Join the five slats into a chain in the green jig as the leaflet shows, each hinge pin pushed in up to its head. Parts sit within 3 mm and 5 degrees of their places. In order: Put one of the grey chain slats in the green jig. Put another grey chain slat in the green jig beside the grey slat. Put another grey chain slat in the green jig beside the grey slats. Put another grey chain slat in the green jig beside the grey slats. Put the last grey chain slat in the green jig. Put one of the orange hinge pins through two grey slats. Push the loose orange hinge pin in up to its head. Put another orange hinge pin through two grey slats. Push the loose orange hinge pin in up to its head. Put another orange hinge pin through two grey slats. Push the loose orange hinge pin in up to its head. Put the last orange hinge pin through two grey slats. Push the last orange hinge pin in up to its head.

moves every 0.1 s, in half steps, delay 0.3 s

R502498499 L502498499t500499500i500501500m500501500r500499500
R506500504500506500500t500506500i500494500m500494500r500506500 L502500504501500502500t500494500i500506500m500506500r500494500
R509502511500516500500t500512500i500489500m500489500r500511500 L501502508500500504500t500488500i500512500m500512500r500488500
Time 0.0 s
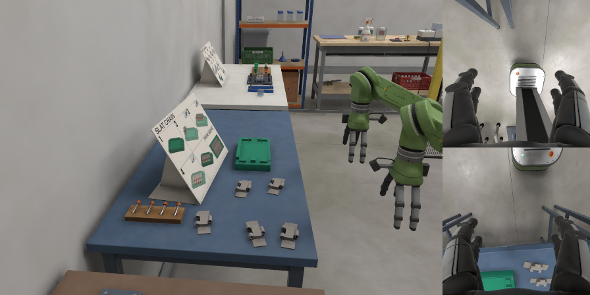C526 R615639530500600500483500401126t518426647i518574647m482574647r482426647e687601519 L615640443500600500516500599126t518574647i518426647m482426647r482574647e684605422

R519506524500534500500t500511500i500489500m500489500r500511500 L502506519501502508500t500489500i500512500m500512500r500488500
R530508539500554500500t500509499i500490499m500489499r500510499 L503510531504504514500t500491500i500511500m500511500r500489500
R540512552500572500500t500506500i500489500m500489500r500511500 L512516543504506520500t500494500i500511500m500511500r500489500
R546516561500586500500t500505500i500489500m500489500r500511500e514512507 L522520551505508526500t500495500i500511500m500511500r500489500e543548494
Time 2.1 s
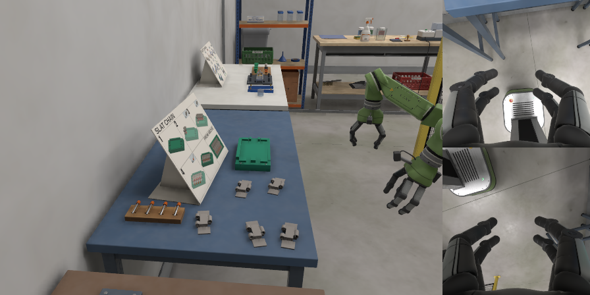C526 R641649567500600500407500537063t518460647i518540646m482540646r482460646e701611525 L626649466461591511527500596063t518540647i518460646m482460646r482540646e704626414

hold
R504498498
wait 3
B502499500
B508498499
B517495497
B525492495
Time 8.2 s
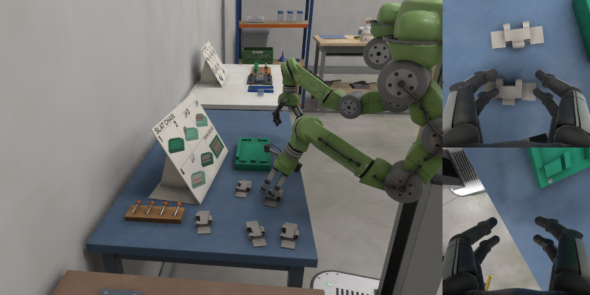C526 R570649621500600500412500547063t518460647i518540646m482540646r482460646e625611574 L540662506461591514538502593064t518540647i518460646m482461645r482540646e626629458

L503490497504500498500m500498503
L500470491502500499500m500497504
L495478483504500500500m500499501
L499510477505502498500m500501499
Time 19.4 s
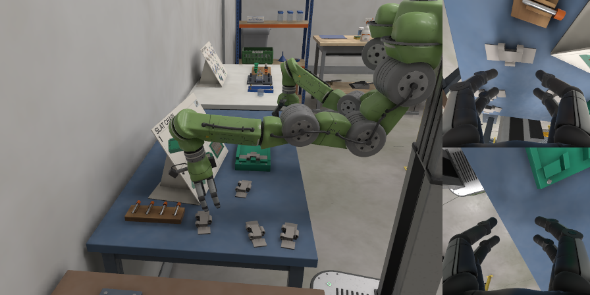C526 R570649621500600500412500547063t518460647i518540646m482540646r482460646e626611573 L487652470525597504488499599064t518540647i518461646m482460647r482540647e551589467

L503504503
hold
hold
hold
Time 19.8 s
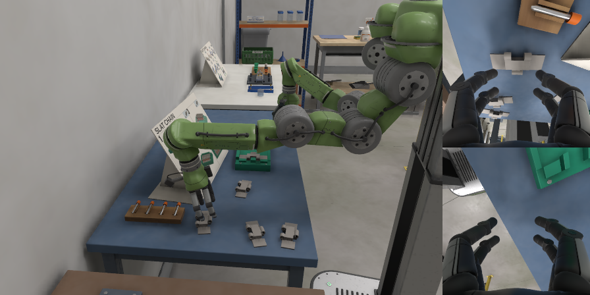C526 R570649621500600500412500547063t518460647i518540646m482540646r482460646e626611573 L486657468526597503492499600064t518540647i518461646m482460647r482540647e547589466

hold
hold
L503498503
hold
hold
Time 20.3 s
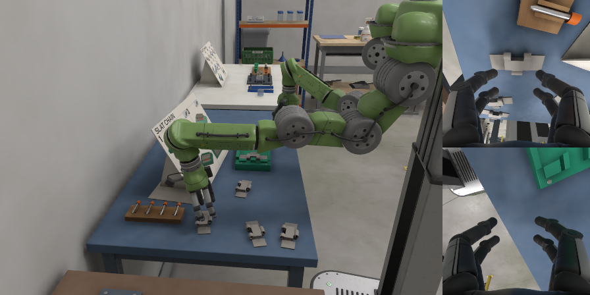C526 R570649621500600500412500547063t518460647i518540646m482540646r482460646e626611573 L486657468526597502492500600064t518540647i518461646m482460647r482540647e547590466

L503498501
hold
L504500500
L506514499
L506530499
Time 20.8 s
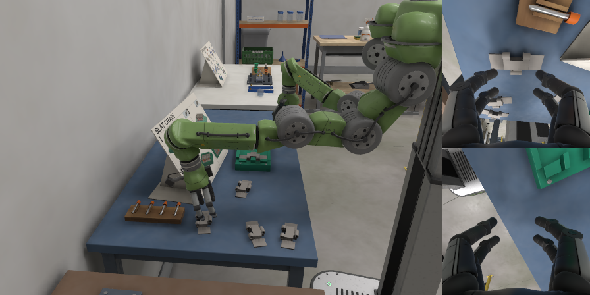C526 R570649621500600500412500547063t518460647i518540646m482540646r482460646e626611573 L486657468526597502492500600064t518540647i518461646m482460647r482540647e547590466

L506538499
L504534500
L503522501
hold
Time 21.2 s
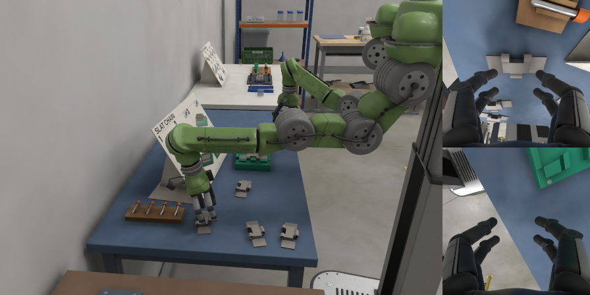C526 R570649621500600500412500547063t518460647i518540646m482540646r482460646e626611573 L487661468526597502492500600064t518540647i518461646m482460647r482540647e548592466

hold
L504502498500500500500
Li500499501
hold
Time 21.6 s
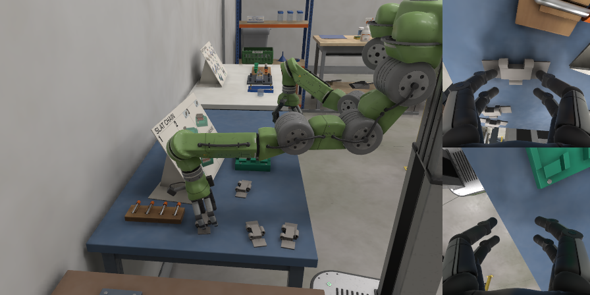C526 R570649621500600500412500547063t518460647i518540646m482540646r482460646e626611573 L487665468526597502492500600064t518540647i518460646m482460647r482540647e548595466

Lt500498500i500502501m500502500r500498500
Lt500492500i500508500m500508500r500492500
Lt500495500i500503500m500504500r500496500
Lt500493499i500512499m500511499r500489499
Lt500486497i500521496m500520496r500480496
Lt500481495i500528492m500527492r500473492
L503500501m500521494
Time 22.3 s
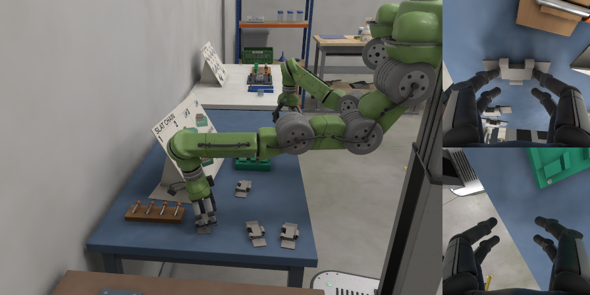C526 R570649621500600500412500547063t518460647i518540646m482540646r482460646e626611573 L487665468525597502492500600055t518535647i518464646m482465647r482536647e548595466

L503486501t500480495i500527492m500513496r500487496
Re498498501 L503468503t500483496i500523494m500501501r500499501e503502501
L507440510500496500500t500487498i500518497m500493504r500507504
L516422526500490500500t500490499i500514498m500489505r500511505
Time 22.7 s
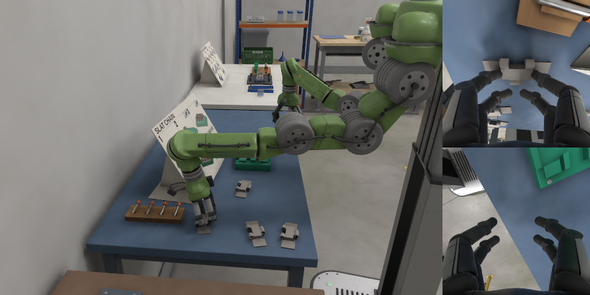C526 R570649621500600500412500547063t518460647i518540646m482540646r482460646e626611573 L487665468525597502492500600047t518532646i518469646m482489640r482511640e548595466

L525432557500480500500t500493499i500512499m500488504r500512504
L539462590499468498500t500494499i500510498m500490502r500510502
L545484607501462497500t500495499i500508499m500492501r500508501
L546496611501460497500t500496499i500507499m500494501r500506501e536520537
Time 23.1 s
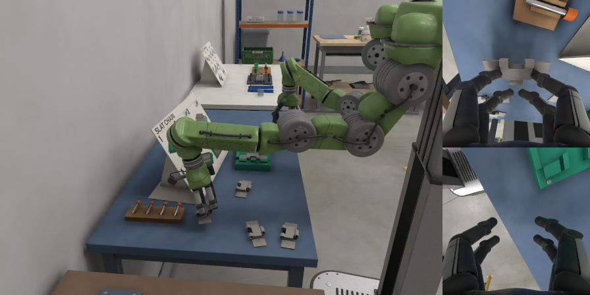C526 R570649621500600500412500547063t518460647i518540646m482540646r482460646e626610573 L488656470525597503490500599047t518531646i518468646m482488642r482512642e550592467

L547500613501460497500t500495499i500509499m500498501r500502501e536514537
Re498498501 L546498611502460499500t500492498i500513497m500503499r500497499e535522535
L546498611502460499500t500489498i500517496m500509498r500491498
L548498610502460499500m500508498r500492498
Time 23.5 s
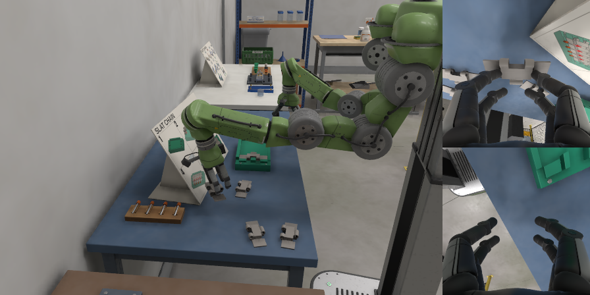C526 R570649621500600500412500547063t518460647i518540646m482540646r482460646e626610573 L497649493523597509463500593048t518532647i518468647m482476645r482524645e558595474

L545498609502460499500i500515497m500504499r500496499
L545500609502460499500t500492498i500512497m500498500r500502500
L546500611502460499500t500493498i500510498m500495501r500505501
L548500610502460499500t500495499i500508499m500493502r500507502
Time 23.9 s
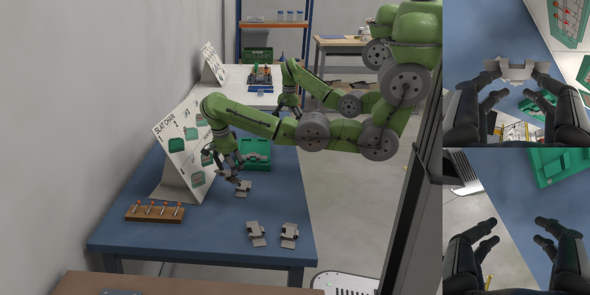C526 R570649621500600500412500547063t518460647i518540646m482540646r482460646e626610573 L506649517519597516437500578047t518532647i518469647m482482644r482519644e566601482

L547498608502460499500
L545496609500460500500t500493499i500511498m500499500r500501500
L545496609500460500500t500491498i500514497m500504499r500496499
L545498607503460501500t500490498i500515496m500506498r500494498
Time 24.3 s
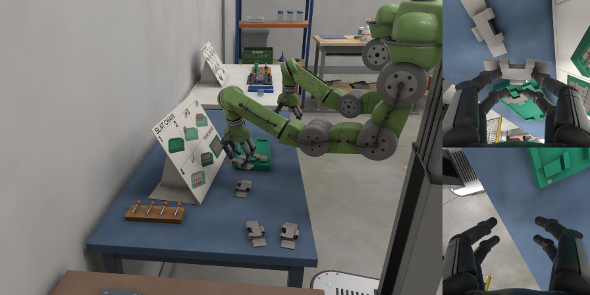C526 R570649621500600500412500547063t518460647i518540646m482540646r482460646e626610573 L516650542514597521417500555048t518532647i518468647m482478645r482522645e571609491

L542498602503462501500r500496499
L537498591503466501500t500491498i500513497m500501500r500499500
L526506559503478501500i500511498m500498501r500502501
L514516527503488501500t500492499i500510498m500497501r500503501
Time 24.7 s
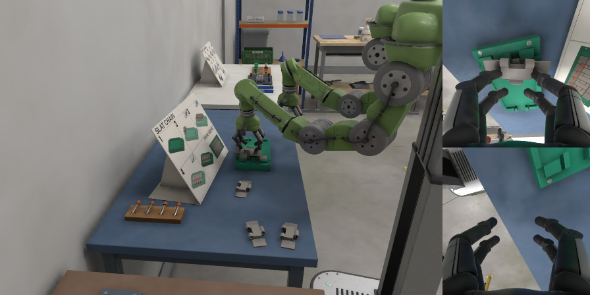C526 R570649621500600500412500547063t518460647i518540646m482540646r482460646e626610573 L525649566508597524404501528047t518532647i518469647m482479645r482521645e575613502

L503512507t500493499m500497501r500503501
L500504500t500494499i500509498m500497501r500503501
hold
Lm500498500
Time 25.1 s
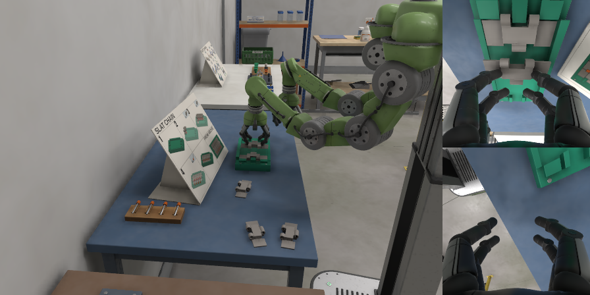C526 R570649621500600500412500547063t518460647i518540646m482540646r482460646e626610573 L531651580503597525401500511047t518532647i518469647m482480645r482521645e577613508

Lm500499500
Lt500493499i500510498
Lt500492498i500511497m500502499r500499499
Lr500498499
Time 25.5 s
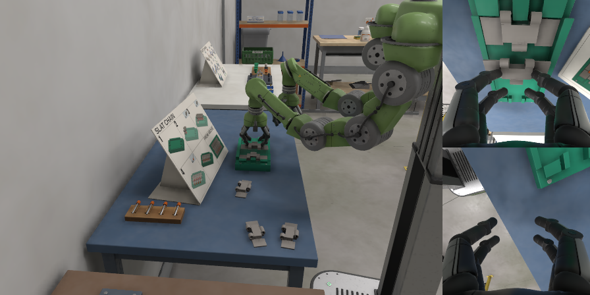C526 R570649621500600500412500547063t518460647i518540646m482540646r482460646e626610573 L531652581503597526401500510048t518532647i518469647m482477646r482524646e577614508

L500498496
L499498494t500491498i500513497m500502499r500498499
Lt500490498i500515497m500504499r500496499
hold
hold
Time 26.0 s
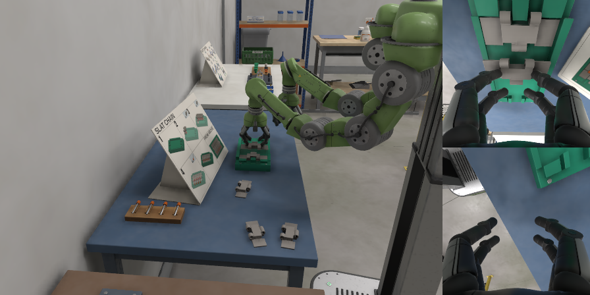C526 R570649621500600500412500547063t518460647i518540646m482540646r482460646e626610573 L531652581503597526401500510048t518532647i518468646m482478645r482522645e577614508

Lt500491498i500514497m500500501r500500501
L501500497t500492499i500511498m500497501r500503501
L504504498499500498500t500493499i500510498m500496501r500504501e502490499
L504510498t500494499i500509499m500496501r500504501e502490499
L501514497m500497501r500504501e502500499
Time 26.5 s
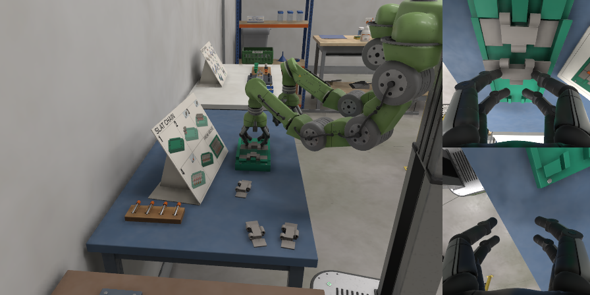C526 R570649621500600500412500547063t518460647i518540646m482540646r482460646e626610573 L531652580503597526401500510047t518532647i518469646m482482644r482519644e577614508

L500514496r500502500e502506499
L497508497t500493499i500511498m500501500r500499500e500502500
L497506497r500498499e498502501
L497506497t500492498i500512497m500502499
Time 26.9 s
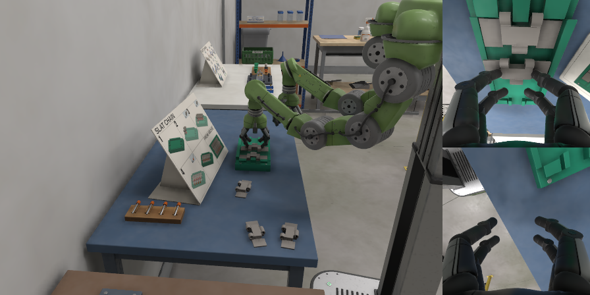C526 R570649621500600500412500547063t518460647i518540646m482540646r482460646e626610573 L531654580503597525401501510048t518532647i518468647m482478645r482523645e577613508

L498504495i500511498
L500502489t500493499m500499500r500501500
L501502487i500511498
L500500485m500499500
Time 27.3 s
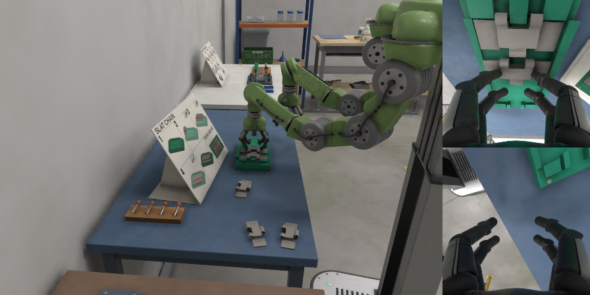C526 R570649621500600500412500547063t518460647i518540646m482540646r482460646e626610573 L530656580503597525401501510048t518532647i518468647m482478645r482523645e577614508

L500498485
L498498486
L499500487
L500500491
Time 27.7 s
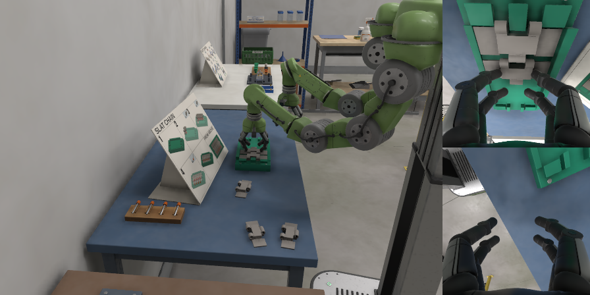C526 R570649621500600500412500547063t518460647i518540646m482540646r482460646e626610573 L530657578503597525401501510048t518532647i518468647m482478645r482523645e578615506

L502500495
L501500497t500494499i500510498m500499501
Lr500501501
hold
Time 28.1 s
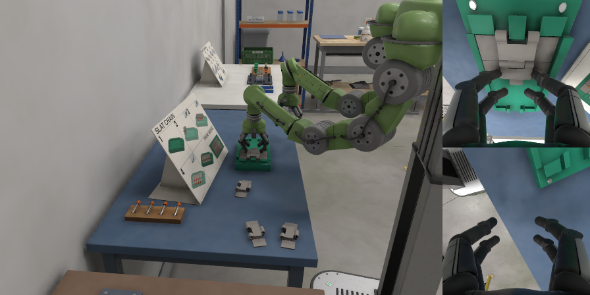C526 R570649621500600500412500547063t518460647i518540646m482540646r482460646e626610573 L529657576503597525401501510048t518531647i518468647m482478645r482523645e578615505

Lt500495499m500499500
Lt500497499i500505499
Lt500499500i500501500m500501500
Lt500501500i500499500m500499500r500500499
Lt500502500i500499500m500498500r500501499
Lt500502500i500498500m500497500r500503500
Lt500503500i500497500m500497500r500504500
Lt500508500i500492500m500488501r500512501
Lt500510500i500489500m500487501r500513501
Lt500509499i500490499m500489500r500511501
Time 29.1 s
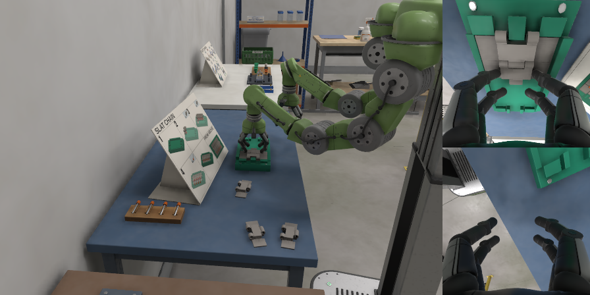C526 R570649621500600500412500547063t518460647i518540646m482540646r482460646e626610573 L529658576503597525401501510052t518534647i518466647m482475646r482525645e578615505

Lt500503499i500492499m500494500
L501492497t500497500i500496499
L501478497i500503500
L501464487500508500500i500506500m500499500r500501500
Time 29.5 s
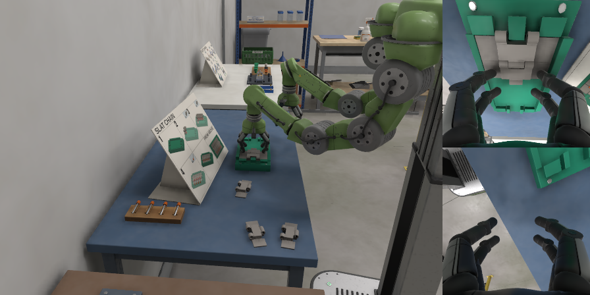C526 R570649621500600500412500547063t518460647i518540646m482540646r482460646e626610573 L529658576503597525401501510070t518543647i518457647m482463647r482537646e578615505

L496458465500526500500
L490464437500548500500
L485482411500570500500
L482494394500586500500
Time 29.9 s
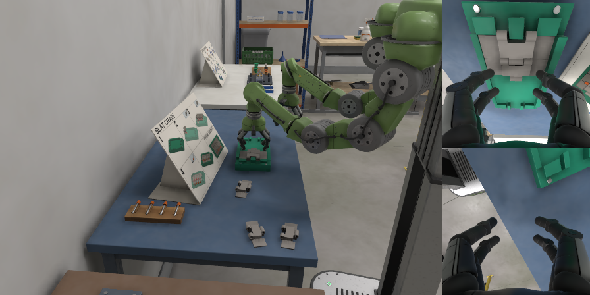C526 R570649621500600500412500547063t518460647i518540646m482540646r482460646e626610573 L529655576504597525401501511070t518541647i518455646m482461647r482539646e577614505

L481500386500592500500
L483500385498592501500
L483500385497592499500
L484500387497592499500
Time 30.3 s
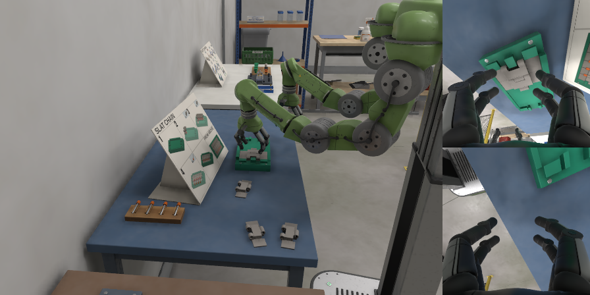C526 R570649621500600500412500547063t518460647i518540646m482540646r482460646e626610573 L527649561513597522413500550065t518540647i518459646m482460647r482540646e575610498

L484500389497592499500
L486506399497584499500
L491520419497566499500
L495530443500546500500
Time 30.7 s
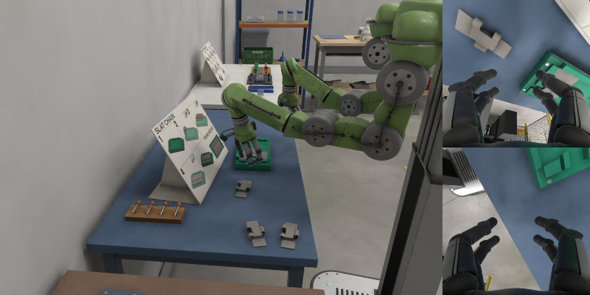C526 R570649621500600500412500547063t518460647i518540646m482540646r482460646e626610573 L523649536524597510465499594065t518540647i518459646m482460647r482540646e573600490

L498534470498522501500
L499526492498506501500
L502514499
hold
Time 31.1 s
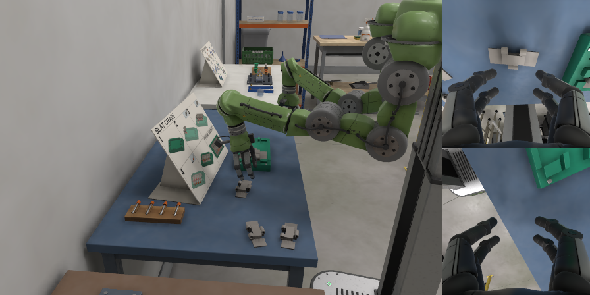C526 R570649621500600500412500547063t518460647i518540646m482540646r482460646e626610573 L520653516525597495522499597065t518540647i518459646m482460647r482540646e574594485

hold
hold
hold
hold
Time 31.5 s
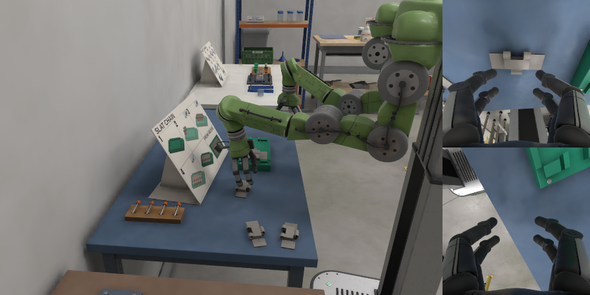C526 R570649621500600500412500547063t518460647i518540646m482540646r482460646e626610573 L520657515525597494525500597065t518540647i518459646m482460647r482540646e574596485

L502500499
hold
L502500499
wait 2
L504516498
L505534498500502500500
L504540498
L502534499
